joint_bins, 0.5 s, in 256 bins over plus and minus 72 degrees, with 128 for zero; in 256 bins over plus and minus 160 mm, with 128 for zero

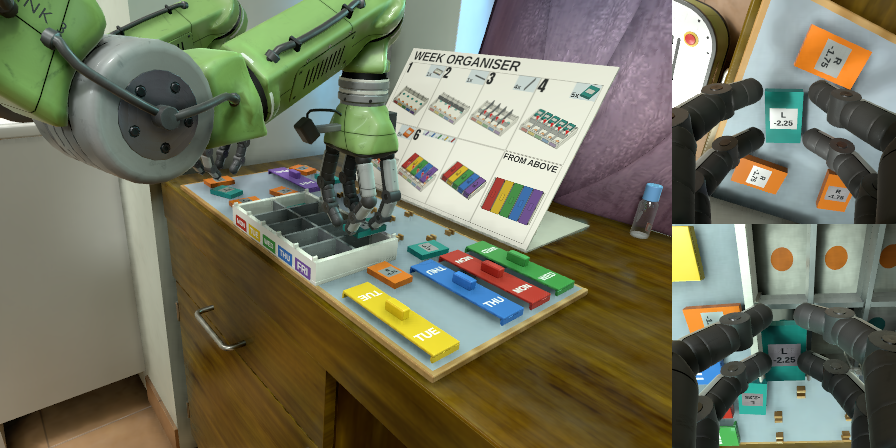R joints -15 -14 52 73 122 145 47, 459 -98 73, 0 0 -100, 1 100 0, 13, tips 19 -14 146, 18 14 146, -18 17 147, -18 -17 147. L joints 6 -18 44 87 59 -152 -102, 420 249 60, -3 6 -100, 93 38 0, 28, tips 18 23 147, 18 -21 147, -18 -21 147, -18 22 147. Torso joints 694. Base. Camera 81 -541 309, 57 73 -39, 80 -60 4

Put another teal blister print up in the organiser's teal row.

128 129 122 130 132 122 133 26 128 128 128 128 128 128 128 128 128 128 128 128 128 131 119 129 120 138 121 57 128 128 128 128 128 128 128 128 128 128 128 128 128 128 128 128
